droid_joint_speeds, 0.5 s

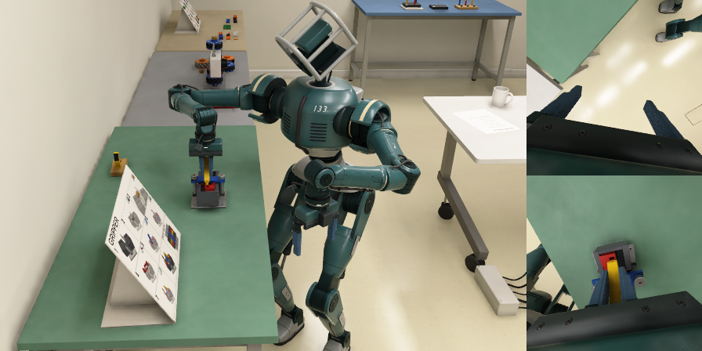R joints 86 58 -79 122 -87 99 24, 374 -226 139, -2 -2 -100, 65 -76 0, 17. L joints 84 45 -68 73 -99 106 -80, 551 325 174, 0 0 -100, -96 28 0, 110. Torso joints 362. Base. Camera 1655 977 1046, -71 -53 -46, -60 80 1

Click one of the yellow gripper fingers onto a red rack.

[-0.03, -0.02, -0.02, -0.01, -0.04, -0.03, 0.01, 0.94, 0.00, 0.00, 0.00, 0.00, 0.00, 0.00, 0.00, 0.00, 0.000, 0.000, 0.000, 0.000]
